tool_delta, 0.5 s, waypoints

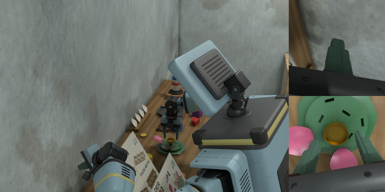R 128 1014 1719, -2 100 -1, 97 1 -25, 60. L -253 756 1075, -65 57 51, -45 -82 34, 0. Base. Camera 1096, -1 40 92, 100 2 0

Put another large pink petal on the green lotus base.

R466507449511508450470 L500500499 B500500500
